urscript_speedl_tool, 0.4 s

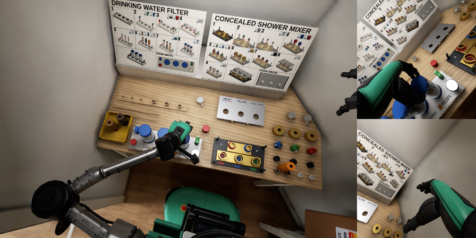R 483 557 266, 6 98 20, 25 -21 95, 96, tips 15 -12 123, 21 106 124, 4 106 125, -13 107 122, -28 104 102. L 12 850 204, 0 100 -1, -48 -1 -88, 47, tips 15 -15 124, 24 -77 125, 6 -78 125, -10 -43 56, -22 -42 51. Base. Camera 1023, -1 95 32, 100 1 0

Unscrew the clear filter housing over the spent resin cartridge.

speedl(in_tool([0.000, 0.000, 0.000, 0.00, 0.00, 0.00]), a=5) # right
rq_move(0) # right
set_thumb([0.000, 0.000, 0.000]) # right
set_index([0.000, 0.000, 0.000]) # right
set_middle([0.000, 0.000, 0.000]) # right
set_ring([0.000, 0.000, 0.000]) # right
set_little([0.000, 0.000, 0.000]) # right
speedl(in_tool([-0.002, 0.000, -0.001, 0.01, 0.02, -1.97]), a=5) # left
rq_move(168) # left
set_thumb([0.000, 0.000, 0.000]) # left
set_index([0.000, 0.000, 0.000]) # left
set_middle([0.000, 0.000, 0.000]) # left
set_ring([0.000, 0.000, 0.000]) # left
set_little([0.000, 0.000, 0.000]) # left
set_base([0.000, 0.000, 0.000])
